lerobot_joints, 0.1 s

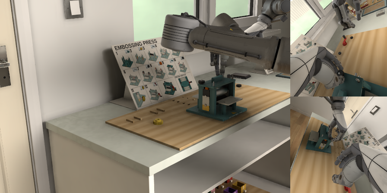R joints 88 87 -74 123 112 -51 -7, 566 -252 957, 0 0 -100, 50 86 0, 28, tips 15 29 134, 26 73 135, 7 73 135, -11 43 71. L joints 93 45 -81 120 65 -59 60, 585 -49 912, 0 1 -100, -72 70 1, 15, tips 16 -35 134, 26 -65 134, 6 -66 135, -11 -44 64. Torso joints 556. Base. Camera -283 1229 1281, 69 -67 -29, -70 -71 -3
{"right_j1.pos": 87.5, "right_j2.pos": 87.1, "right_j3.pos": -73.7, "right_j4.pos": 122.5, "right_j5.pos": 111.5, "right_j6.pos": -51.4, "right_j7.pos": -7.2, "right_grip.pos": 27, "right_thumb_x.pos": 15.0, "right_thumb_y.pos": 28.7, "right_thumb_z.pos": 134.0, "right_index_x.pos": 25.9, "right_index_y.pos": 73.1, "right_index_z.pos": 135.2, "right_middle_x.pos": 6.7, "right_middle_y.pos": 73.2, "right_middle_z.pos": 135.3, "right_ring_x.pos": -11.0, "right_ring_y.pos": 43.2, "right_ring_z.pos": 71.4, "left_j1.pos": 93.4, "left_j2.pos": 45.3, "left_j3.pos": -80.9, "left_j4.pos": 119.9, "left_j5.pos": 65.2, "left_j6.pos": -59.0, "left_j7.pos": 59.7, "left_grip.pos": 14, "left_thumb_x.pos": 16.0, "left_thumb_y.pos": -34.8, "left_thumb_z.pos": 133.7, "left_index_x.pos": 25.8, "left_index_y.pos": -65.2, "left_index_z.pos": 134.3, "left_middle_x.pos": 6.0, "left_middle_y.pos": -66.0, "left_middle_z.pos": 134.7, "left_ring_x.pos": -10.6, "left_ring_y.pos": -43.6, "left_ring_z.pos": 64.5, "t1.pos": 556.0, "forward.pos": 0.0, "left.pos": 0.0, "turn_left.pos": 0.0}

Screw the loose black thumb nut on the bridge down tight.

{"right_j1.pos": 87.5, "right_j2.pos": 87.2, "right_j3.pos": -73.7, "right_j4.pos": 122.5, "right_j5.pos": 111.6, "right_j6.pos": -51.4, "right_j7.pos": -7.2, "right_grip.pos": 27, "right_thumb_x.pos": 14.8, "right_thumb_y.pos": 28.8, "right_thumb_z.pos": 134.0, "right_index_x.pos": 25.9, "right_index_y.pos": 73.3, "right_index_z.pos": 135.2, "right_middle_x.pos": 6.6, "right_middle_y.pos": 73.4, "right_middle_z.pos": 135.3, "right_ring_x.pos": -11.0, "right_ring_y.pos": 43.0, "right_ring_z.pos": 70.7, "left_j1.pos": 93.1, "left_j2.pos": 46.7, "left_j3.pos": -78.8, "left_j4.pos": 114.2, "left_j5.pos": 85.3, "left_j6.pos": -48.6, "left_j7.pos": 22.9, "left_grip.pos": 0, "left_thumb_x.pos": 17.0, "left_thumb_y.pos": -52.9, "left_thumb_z.pos": 127.7, "left_index_x.pos": 24.5, "left_index_y.pos": -58.7, "left_index_z.pos": 132.5, "left_middle_x.pos": 5.8, "left_middle_y.pos": -57.2, "left_middle_z.pos": 130.9, "left_ring_x.pos": -10.6, "left_ring_y.pos": -44.6, "left_ring_z.pos": 61.5, "t1.pos": 555.8, "forward.pos": 0.0, "left.pos": -0.1, "turn_left.pos": 0.0}
